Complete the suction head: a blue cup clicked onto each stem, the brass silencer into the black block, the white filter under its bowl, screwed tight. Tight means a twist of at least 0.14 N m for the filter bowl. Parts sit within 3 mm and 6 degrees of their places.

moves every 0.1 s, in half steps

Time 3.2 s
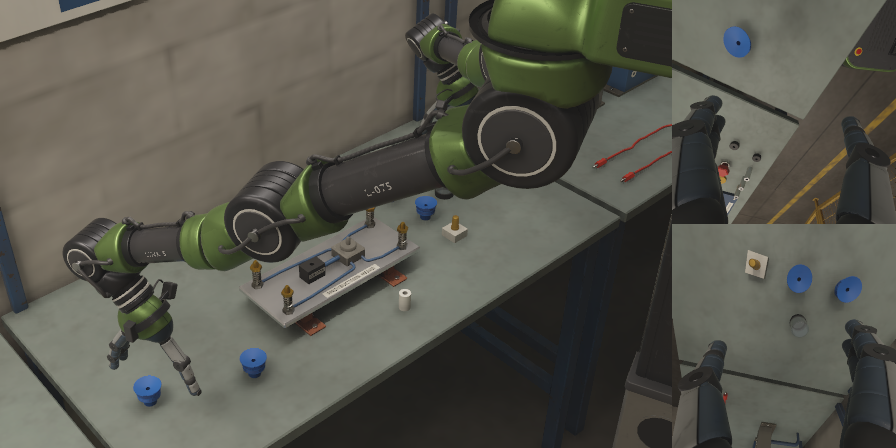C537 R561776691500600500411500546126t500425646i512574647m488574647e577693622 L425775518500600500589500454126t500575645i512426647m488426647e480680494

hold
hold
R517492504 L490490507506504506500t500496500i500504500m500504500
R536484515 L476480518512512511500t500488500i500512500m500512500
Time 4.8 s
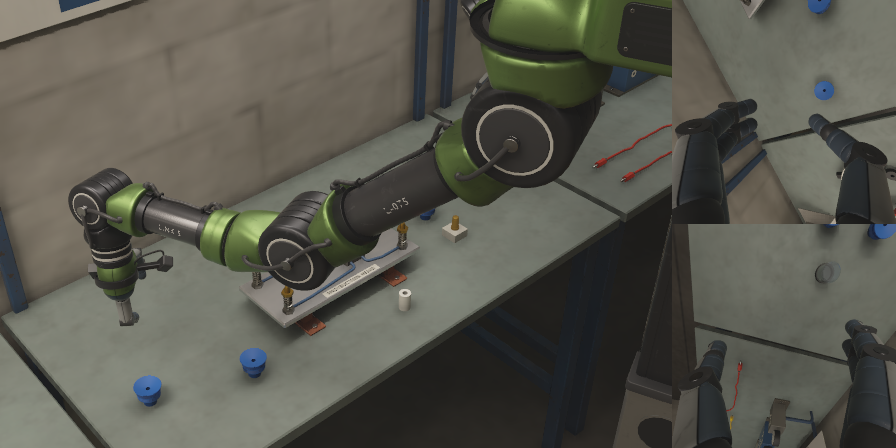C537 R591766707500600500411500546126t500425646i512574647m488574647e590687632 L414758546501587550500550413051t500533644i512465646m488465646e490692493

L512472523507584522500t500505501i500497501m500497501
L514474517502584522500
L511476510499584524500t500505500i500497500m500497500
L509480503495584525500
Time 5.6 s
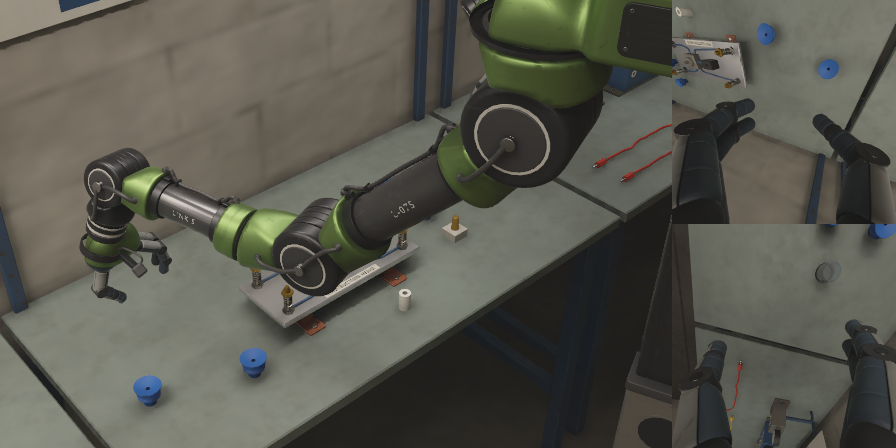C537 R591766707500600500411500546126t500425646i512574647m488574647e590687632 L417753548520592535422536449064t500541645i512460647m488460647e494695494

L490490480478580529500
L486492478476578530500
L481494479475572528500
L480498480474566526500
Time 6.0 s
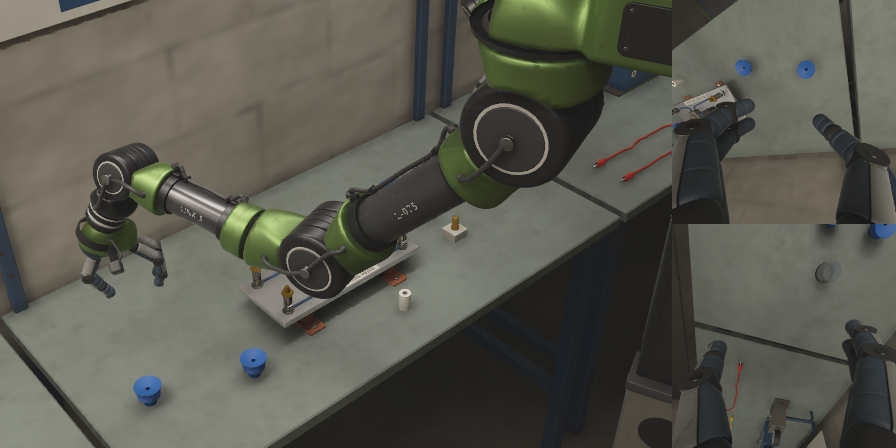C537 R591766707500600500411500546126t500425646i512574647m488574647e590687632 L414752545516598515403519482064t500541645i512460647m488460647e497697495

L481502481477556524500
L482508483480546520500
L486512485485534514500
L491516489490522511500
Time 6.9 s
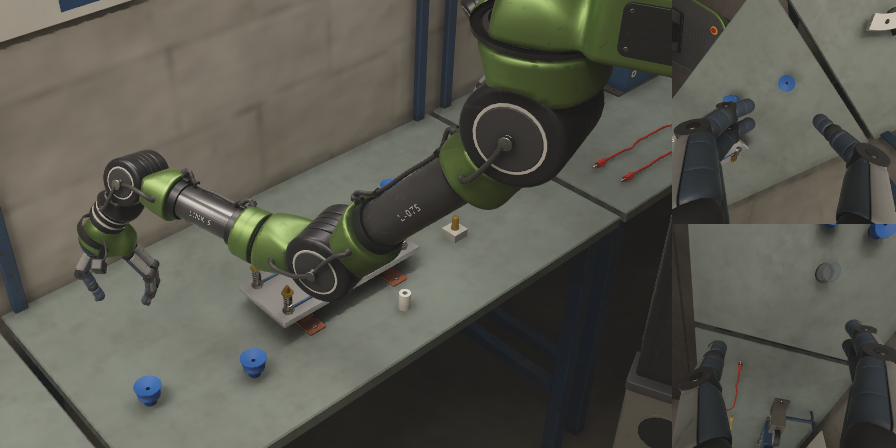C537 R591766707500600500411500546126t500425646i512574647m488574647e590687632 L411755542506600499401506508064t500541645i512460647m488460647e499698495

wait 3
R501496494 L501498494
R502494492 L501496494
hold
hold
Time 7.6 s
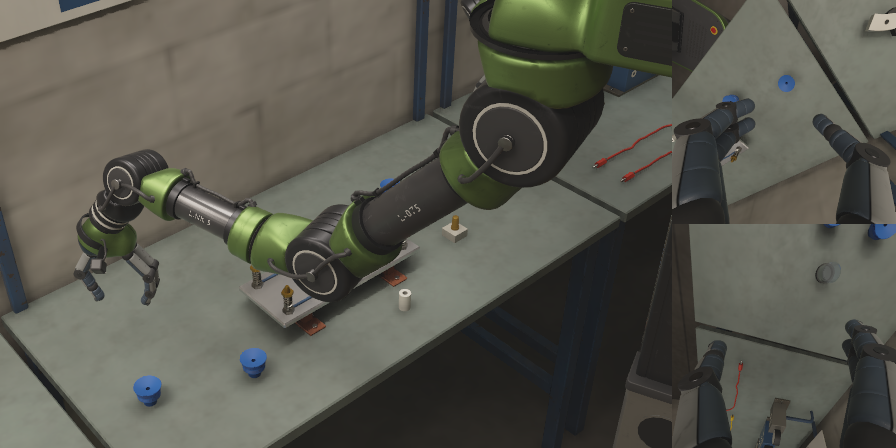C537 R591765706500600500411500546126t500425646i512574647m488574647e590687632 L411754542506600499401506508064t500541645i512460647m488460647e499698495

R501496494
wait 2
L502500496
R500504496e498502504 L502506496e497504502
R500514496e498512504 L502516496e497514502
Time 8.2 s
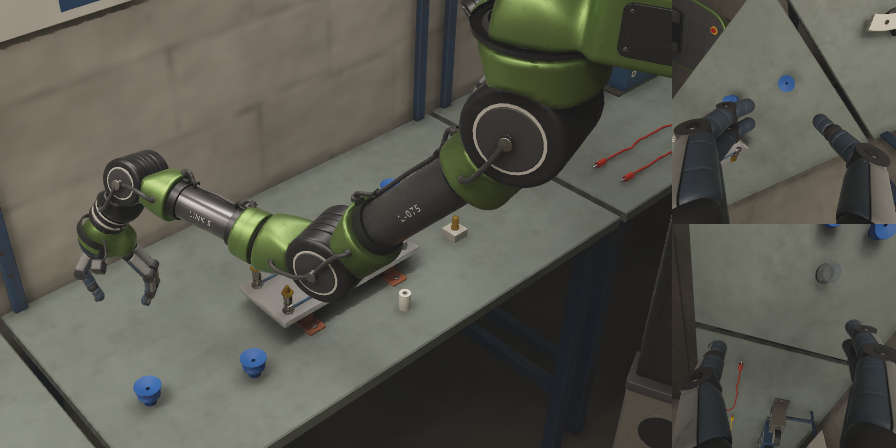C537 R591766706500600500411500546126t500425646i512574647m488574647e590688631 L411755542506600499401506508064t500541645i512460647m488460647e499699495

R501530494e498528504 L502530496e497530502
R502544496e498540504 L501546497e497542502
R502558496e497546507 L501560497e497550502
R501566497e497546509 L501568497e497554502
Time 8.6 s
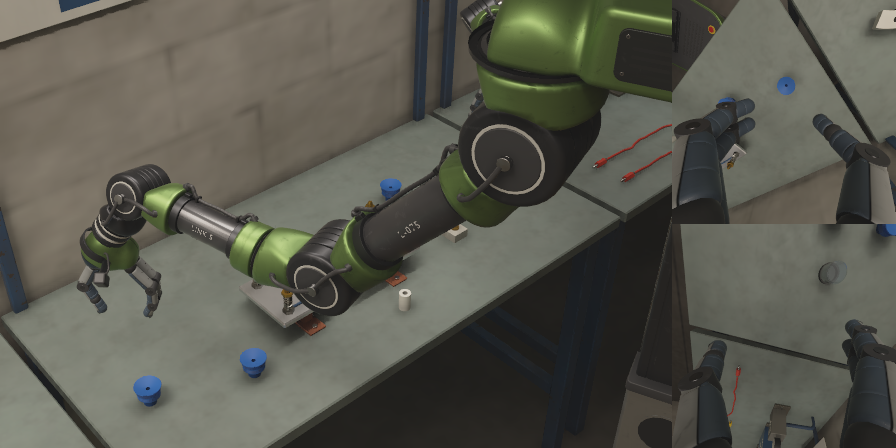C537 R591773706500600500411500546126t500425646i512574647m488574647e590693631 L411762542506600499401506508064t500541645i512460647m488460647e499704495

R501564497e497548509 L501566497e497556502
R501560497e497552507 L502562496e497556502
R502556496e498554504 L502558496e497556502
R501556494e498554504 L502558496e497556502
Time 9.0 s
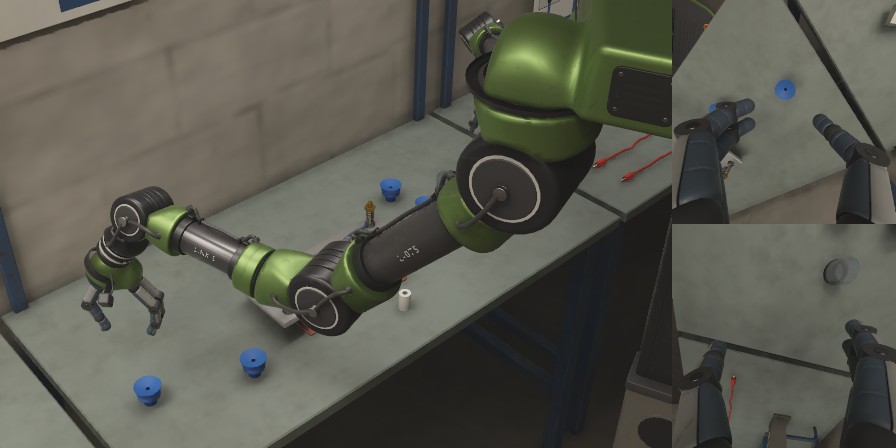C537 R591783706500600500411500546126t500425646i512574647m488574647e590702632 L411772542506600499401506508064t500541645i512460647m488460647e499714495

R501556494e498552504 L501558497e497554502
R501554494e498552504 L501556497e497554502
R501554497e498552504 L501556497e497554502
R501554497e498554504 L501556497e497556502
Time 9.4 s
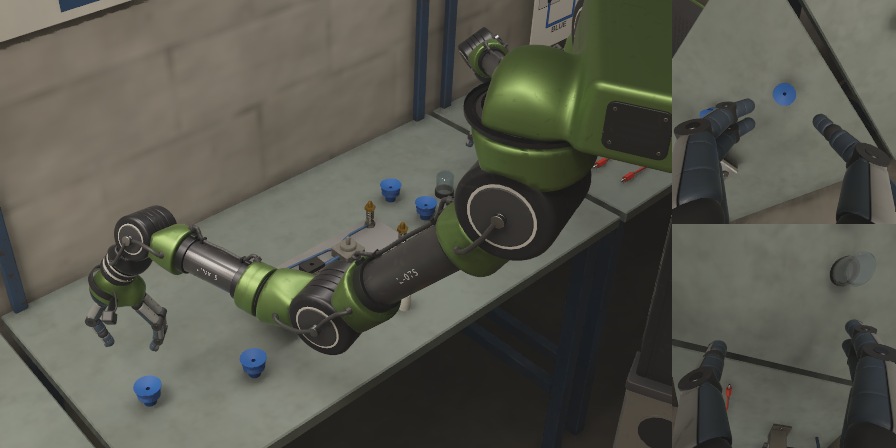C537 R591792706500600500411500546126t500425646i512574647m488574647e590711632 L411781542506600499401506508064t500541645i512460647m488460647e499722495

R501558497e499554506 L501560497e497556502
R501556497e498556504 L501558497e497558502
R502558496e498556504 L501560497e497558502
R502558496e498556504 L502558496e497558502
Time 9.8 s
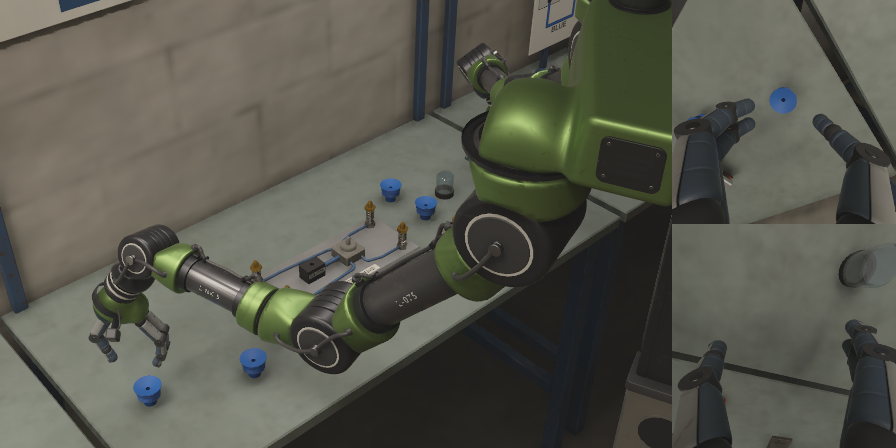C537 R591801706500600500411500546126t500425646i512574647m488574647e590720632 L411791542506600499401506508064t500541645i512460647m488460647e499732495

R501558494e498556504 L502558496e497556502
R500554496e498556501 L502554496e497556502
R500546496e499560498 L501546497e497556502
R501532497e499552498 L501534497e497546502
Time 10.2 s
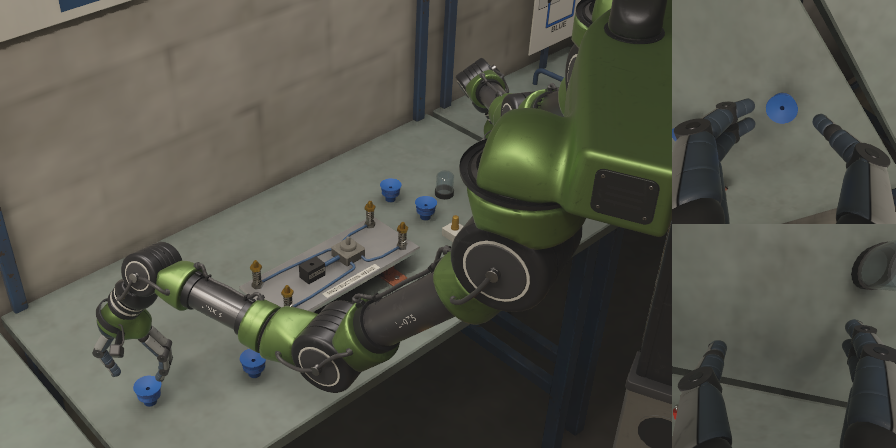C537 R591810706500600500411500546126t500425646i512574647m488574647e590729632 L411799542506600499401506508064t500541645i512460647m488460647e499741495

R502518496 L501520497
hold
hold
hold
L504516507
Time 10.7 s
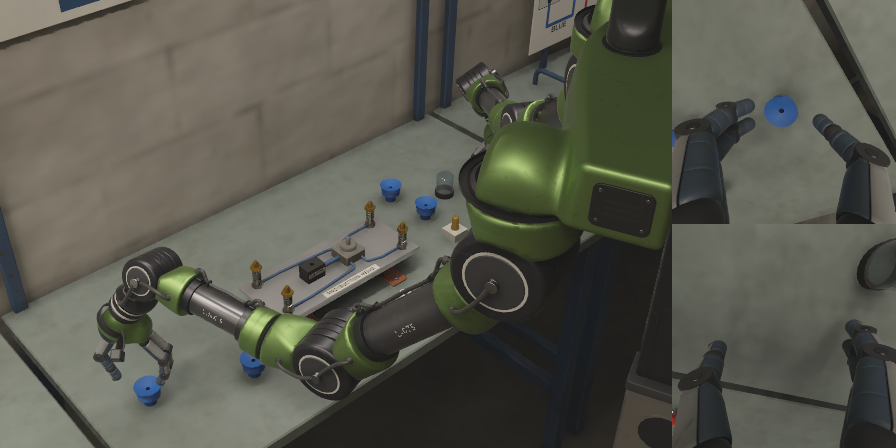C537 R591811706500600500411500546126t500425646i512574647m488574647e590734631 L411801542506600499401506508064t500541645i512460647m488460647e499745495

L508530516
L509546518
L508552512
L506552506
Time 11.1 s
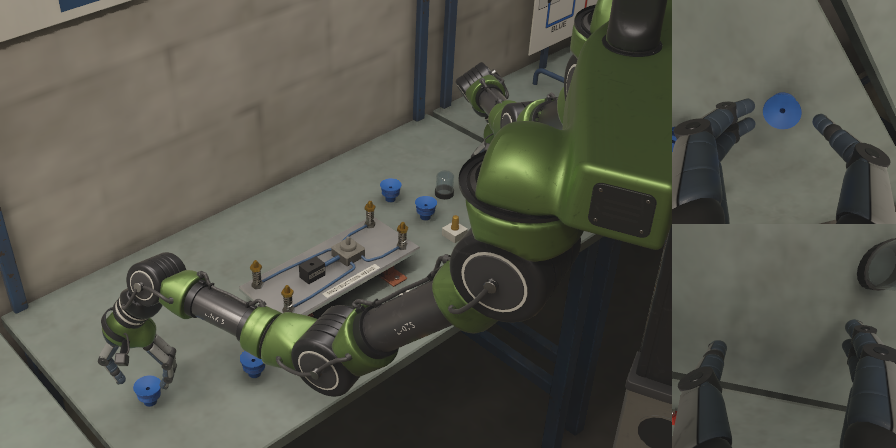C537 R591812706500600500411500546126t500425646i512574647m488574647e590734631 L412806544506600499401506508064t500541645i512460647m488460647e498744496

L503546501
L502538499
L501530497t500496500i500504500m500504500
L501520497t500488500i500512500m500512500
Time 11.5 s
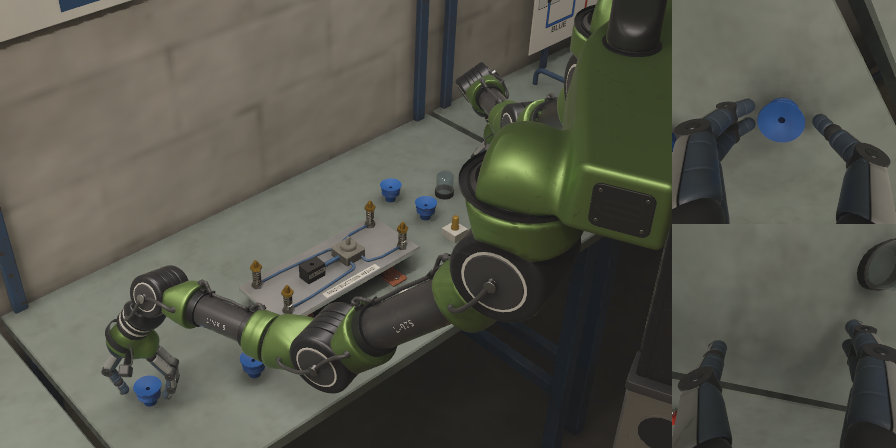C537 R591812706500600500411500546126t500425646i512574647m488574647e590734631 L412813545506600499401506508063t500541645i512461647m488461647e498743497

L502512496t500488500i500512500m500512500
Lt500488500i500512500m500512500
Lt500495500i500504500m500504500
Lt500492498i500506499m500506499
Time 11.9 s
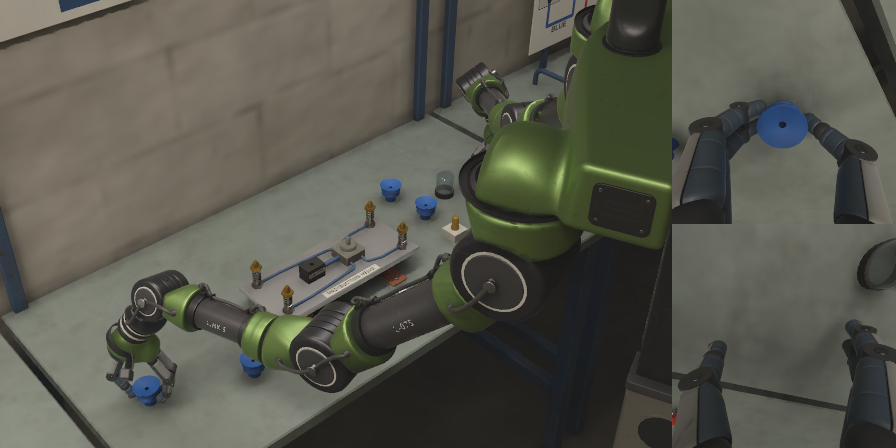C537 R591812706500600500411500546126t500425646i512574647m488574647e590734631 L412815545506600499401506508038t500528646i512473647m488473647e498743497

L501500497t500483494i500512496m500513496
Lt500474489i500520493m500521493
Li500521493m500522493
Lt500475490i500522493m500523492
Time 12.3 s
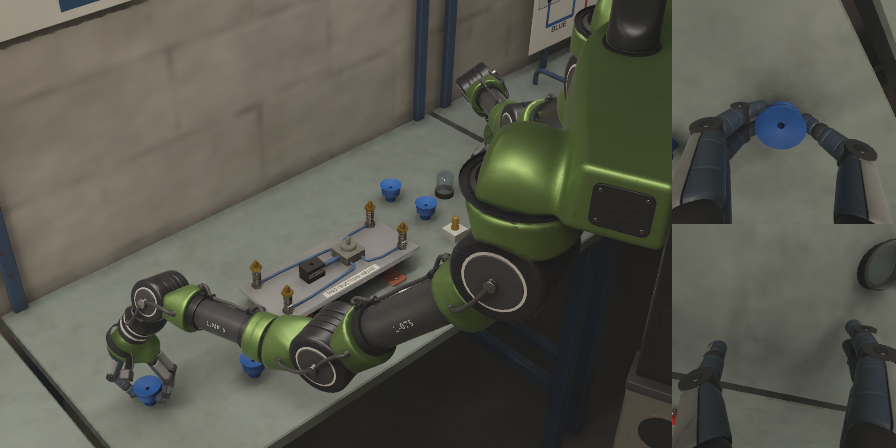C537 R591812706500600500411500546126t500425646i512574647m488574647e590734631 L412815545506600499401506508033t500524644i512474646m488473646e498743497

hold
L503494498
L508480502
L517464508
L534448523
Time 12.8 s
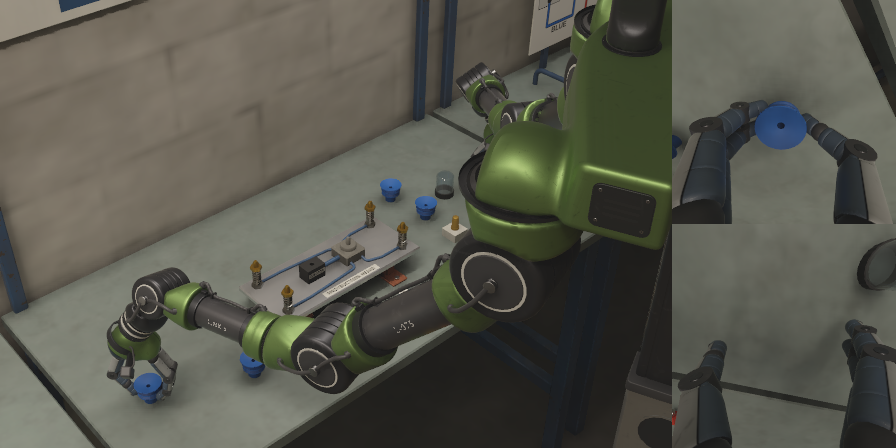C537 R591812706500600500411500546126t500425646i512574647m488574647e590734631 L412813545506600500401506508033t500524644i512474646m488474646e499744497

L557436537
L579430552
L593426563
L601426568500498500500
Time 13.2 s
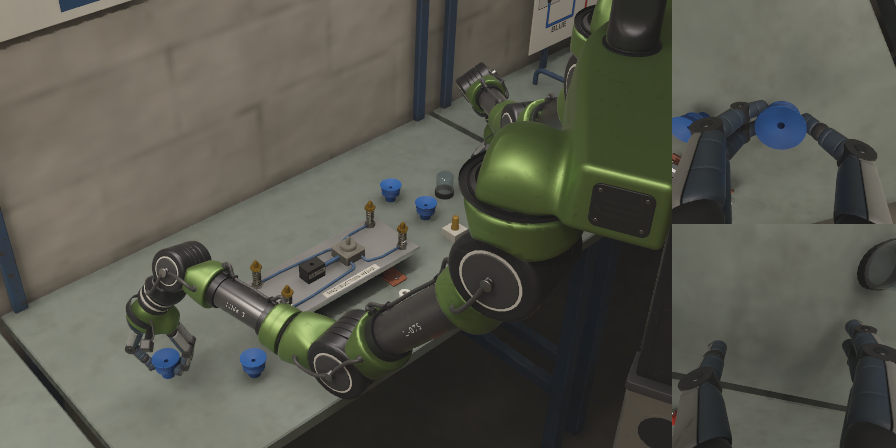C537 R591812706500600500411500546126t500425646i512574647m488574647e590734631 L422803552506600500400506508033t500524644i512474646m488474646e505748498

L604426573
L607428574
L608430575
L610432574
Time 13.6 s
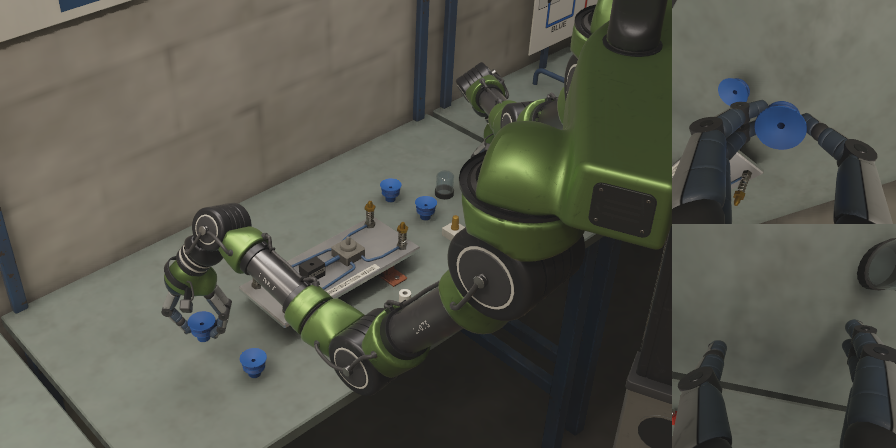C537 R591812706500600500411500546126t500425646i512574647m488574647e590734631 L436793563505600500400505507033t500524644i512474646m488474646e513750502

L611434576
L611436576501498497500
L608440575
L603446571
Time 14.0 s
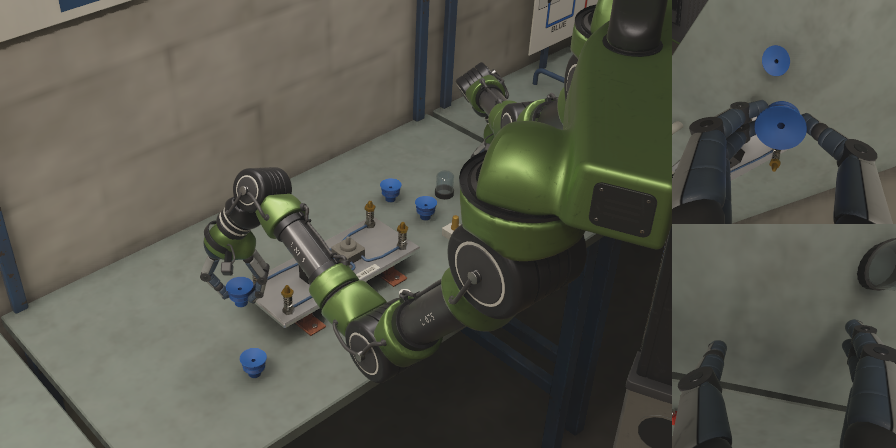C537 R591812706500600500411500546126t500425646i512574647m488574647e590734631 L453783575505600500400505507033t500524644i512475646m488474646e518750508

L597452566
L584464555
L571474547
L551488534
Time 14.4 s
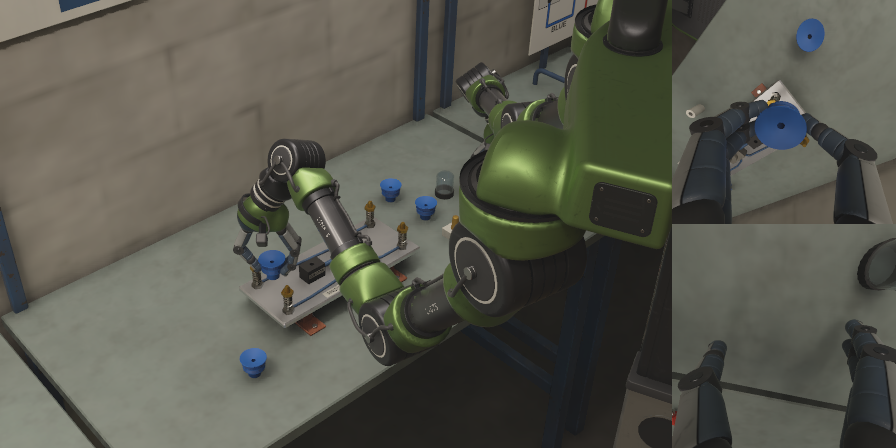C537 R591812706500600500411500546126t500425646i512574647m488574647e590734631 L469776586506600500400506506033t500524644i512475646m488474646e523748513

L536498522
L522502512t500476491
hold
hold
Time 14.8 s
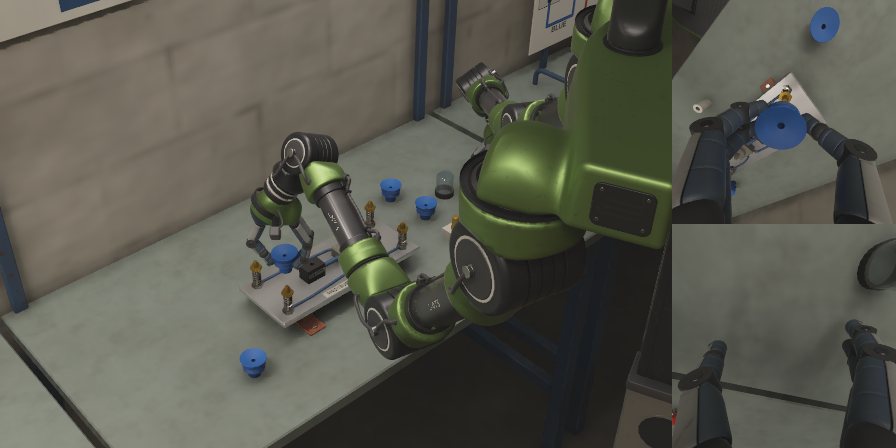C537 R591812706500600500411500546126t500425646i512574647m488574647e590734631 L473776589506600500400506506033t500524644i512475646m488474646e524747515

hold
hold
L500512500
L498524501
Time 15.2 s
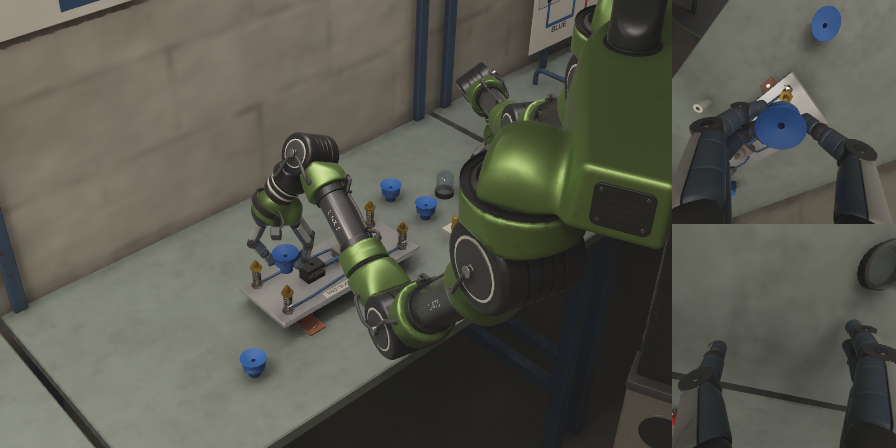C537 R591812706500600500411500546126t500425646i512574647m488574647e590734631 L473777590506600500400506506033t500525644i512475646m488474646e525747515

L500538500
L499542498
L501542497
L501536497
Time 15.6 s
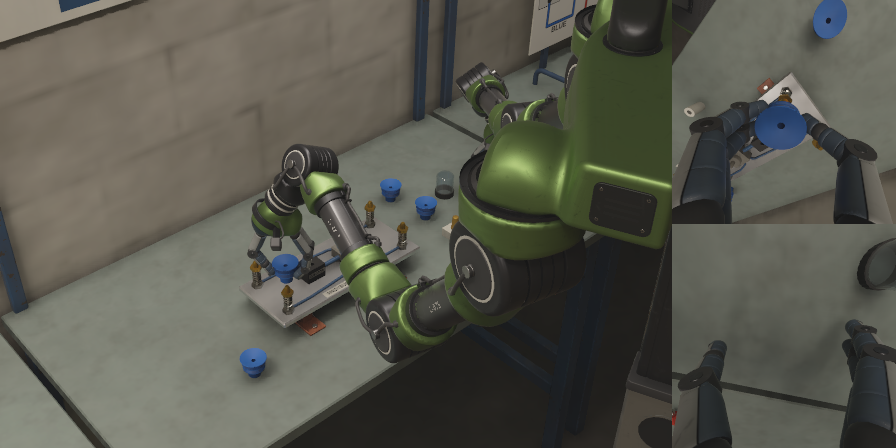C537 R591812706500600500411500546126t500425646i512574647m488574647e590734631 L473783590507600500400507506033t500525644i512475646m488474646e525748514

L501530497
L501526497
L501524497
L501524497
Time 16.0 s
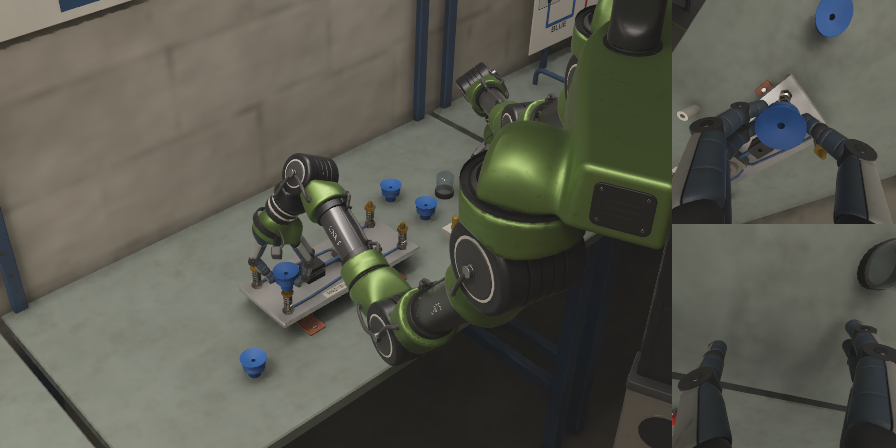C537 R591812706500600500411500546126t500425646i512574647m488574647e590734631 L473788590507600500400507506033t500525644i512475646m488474646e525749513

L501524497
L501522497
hold
hold
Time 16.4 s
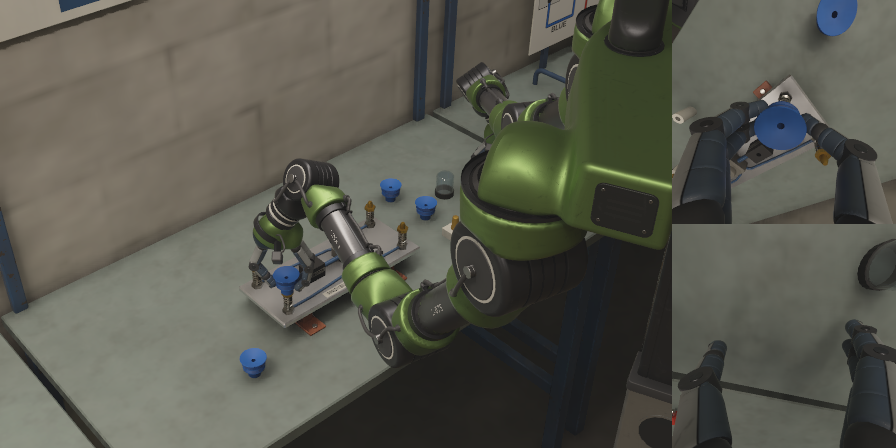C537 R591811706500600500411500546126t500425646i512574647m488574647e590734631 L473790590506600500400506506033t500524644i512475646m488474646e526749513

L501502497
L501496497t500477492
L501494497
hold
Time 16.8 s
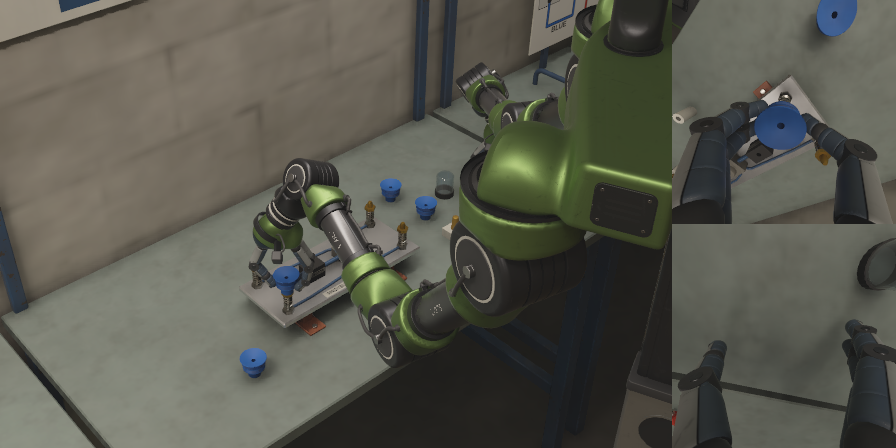C537 R591812706500600500411500546126t500425646i512574647m488574647e590734631 L473790590506600500400506506033t500524644i512475646m488474646e526749513

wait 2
L501498497t500488497i500511497m500512497
Lt500499500i500500501m500500501
Lt500501500i500499500m500499500
Lt500502500i500498500m500498500
L501498497t500503499i500497499m500497499
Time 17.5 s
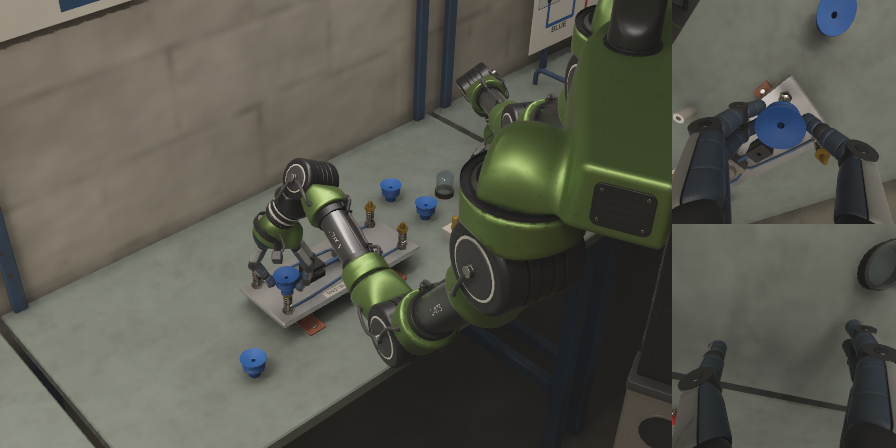C537 R591812706500600500411500546126t500425646i512574647m488574647e590734631 L473790590506600500400506506039t500527644i512472647m488471647e526749513

L501492497t500508500i500492499m500492499
L501476497t500513501i500488500m500488500
L501456497m500491500
L500438496
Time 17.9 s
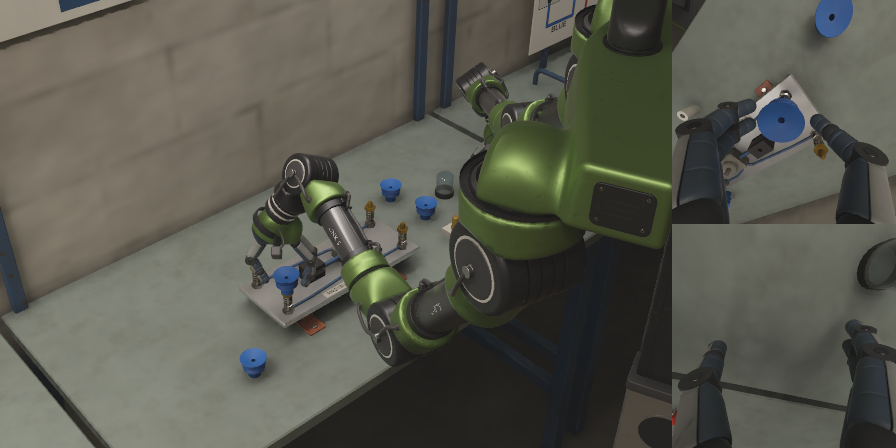C537 R591812706500600500411500546126t500425646i512574647m488574647e590734631 L473786590506600500400506506061t500539645i512461646m488461646e525749513

L497430488500498500500i500498500m500499500
L488440470
L476462449t500501500
L463496424
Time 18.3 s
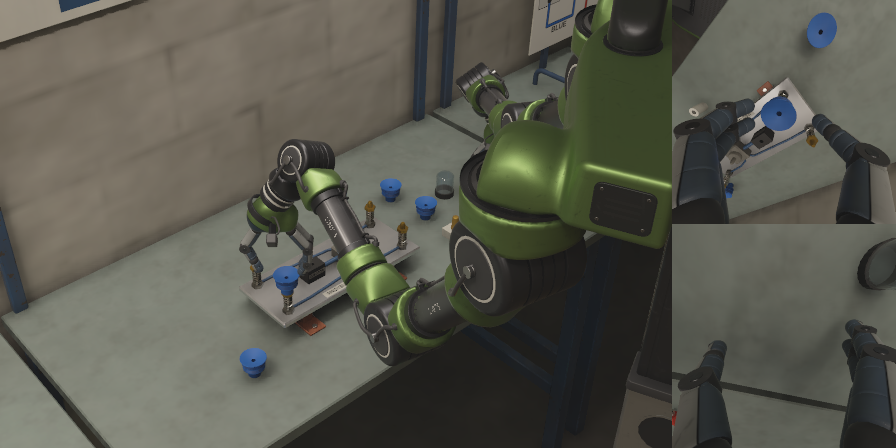C537 R591812706500600500411500546126t500425646i512574647m488574647e590734631 L471778586506600500400506505063t500541645i512460646m488460646e524748513

L453526409500498500500
L448554401
L448572401498496501500
L453582409
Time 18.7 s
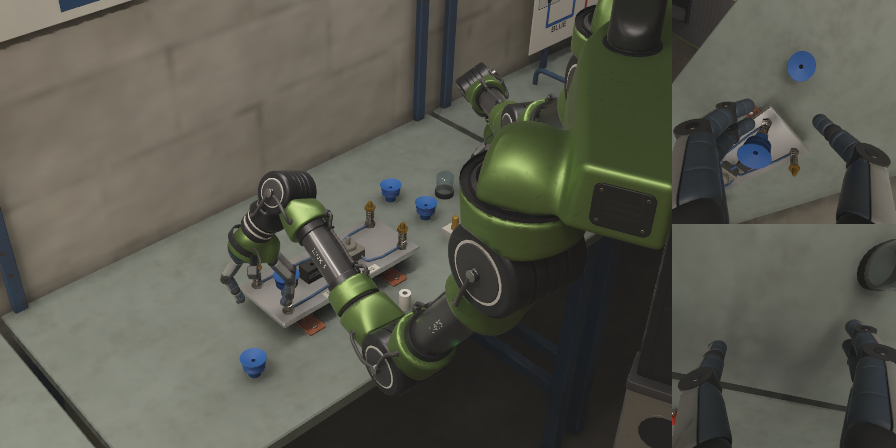C537 R591812706500600500411500546126t500425646i512574647m488574647e590734631 L463786571506600500400506504064t500541645i512460646m488460646e524754503

L462584422500496500500
L471580440
L482572457
L488556474
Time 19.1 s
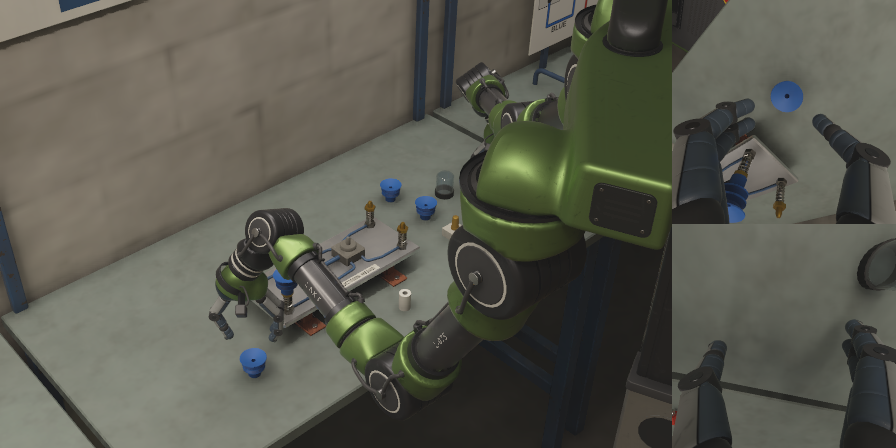C537 R591812706500600500411500546126t500425646i512574647m488574647e590734631 L458798562507600500400507503064t500541645i512460646m488460646e525758496

L495542484
L497524492
hold
hold
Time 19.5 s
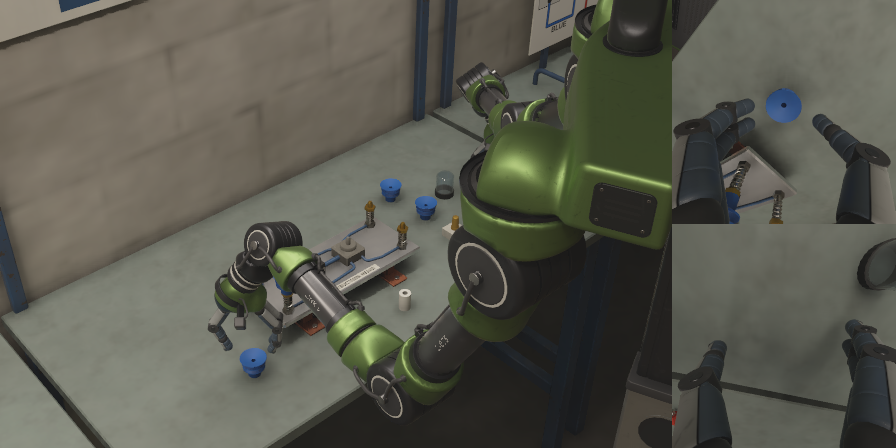C537 R591812706500600500411500546126t500425646i512574647m488574647e590734631 L458802561506600500400506503064t500541645i512460646m488460646e525759494

hold
hold
L501518497
L502536499
L503552498
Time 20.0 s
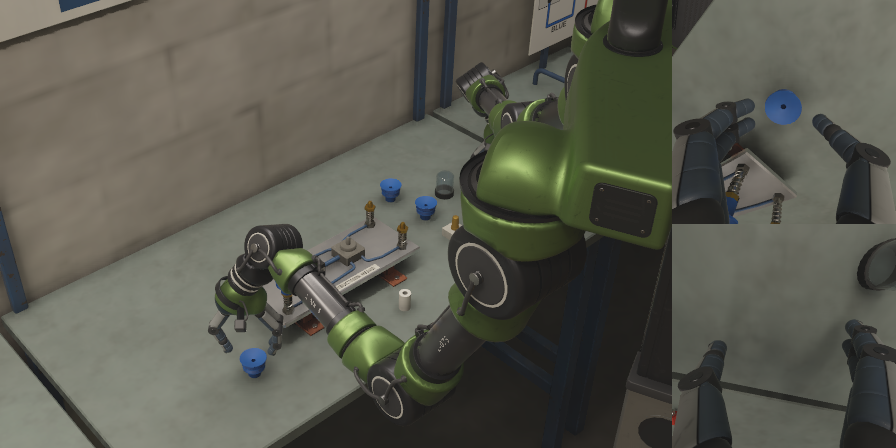C537 R591812706500600500411500546126t500425646i512574647m488574647e590734631 L458804561506600500400506503064t500541645i512460646m488460646e526759494

L503556498
L503550498
L501540497t500496500i500504500m500504500
L501526497t500488500i500512500m500512500
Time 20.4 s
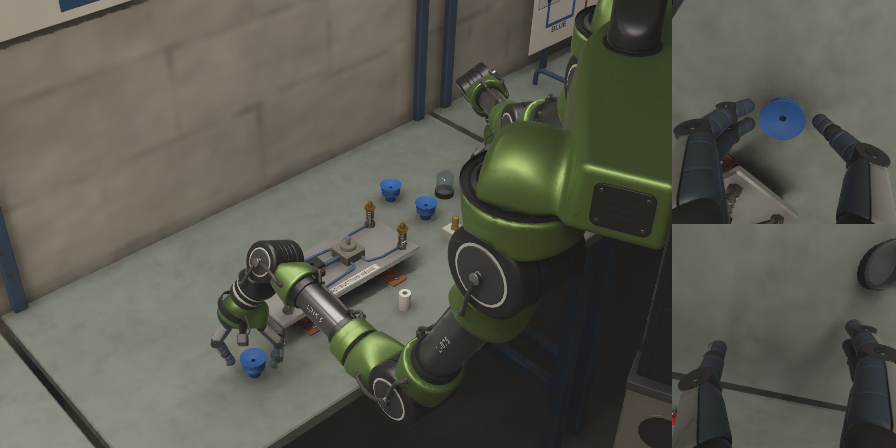C537 R591812706500600500411500546126t500425646i512574647m488574647e590734631 L458812561507600500400507503062t500540645i512461646m488461646e526759493

L501516497t500488500i500512500m500512500
L501508497t500488500i500512500m500512500
Lt500492500i500508500m500508500
Lt500494499i500505499m500505499
